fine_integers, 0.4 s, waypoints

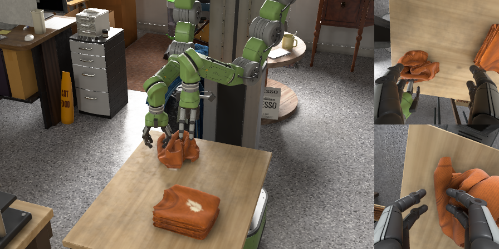R 379 -196 27, -1 0 -100, -31 95 1, 39, tips 18 -28 147, 18 27 147, -18 27 147, -18 -27 146. L 467 -28 191, 0 0 -100, 98 18 0, 126, tips 18 74 147, 18 -74 147, -18 -74 147, -18 74 147. Base. Camera 1812 428 1024, -82 -28 -50, -33 94 1
37895,-19590,2672,4989,-30974,-84,3890,1844,-2792,14678,1842,2698,14678,-1842,2699,14677,-1842,-2717,14649,46724,-2787,19117,20137,24052,-6,12610,1842,7401,14657,1842,-7408,14653,-1842,-7408,14653,-1842,7409,14653,0,0,0

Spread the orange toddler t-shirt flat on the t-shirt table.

37985,-19645,1706,4999,-31010,-73,3996,1844,-2825,14687,1842,2780,14694,-1842,2781,14694,-1842,-2787,14660,46711,-2775,19124,20139,24054,-23,12610,1842,7401,14657,1842,-7408,14653,-1842,-7408,14653,-1842,7409,14653,11,-1,-1
